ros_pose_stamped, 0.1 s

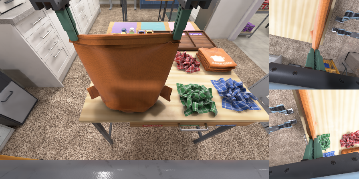R 507 -119 1126, 0 0 -100, 100 1 0, 3. L 505 171 1124, 0 0 -100, -100 0 0, 3. Base. Head 0 53. Camera 199 0 1272, 61 0 -80, 0 -100 0
right_pose: {position: {x: 0.5071, y: -0.1191, z: 1.1256}, orientation: {x: -0.704, y: -0.711, z: -0.001, w: 0.001}}
right_gripper: {position: 0.0034}
left_pose: {position: {x: 0.5047, y: 0.1707, z: 1.1240}, orientation: {x: 0.707, y: -0.707, z: -0.002, w: 0.001}}
left_gripper: {position: 0.0034}
base: {forward: 0.0000, left: 0.0000, turn_left: 0.000}
head: {pan: 0.000, tilt: 0.921}

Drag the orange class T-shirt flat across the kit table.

right_pose: {position: {x: 0.5219, y: -0.1191, z: 1.1064}, orientation: {x: -0.704, y: -0.710, z: -0.002, w: 0.000}}
right_gripper: {position: 0.0000}
left_pose: {position: {x: 0.5188, y: 0.1704, z: 1.1041}, orientation: {x: 0.707, y: -0.707, z: -0.001, w: 0.001}}
left_gripper: {position: 0.0000}
base: {forward: 0.0000, left: -0.0002, turn_left: 0.000}
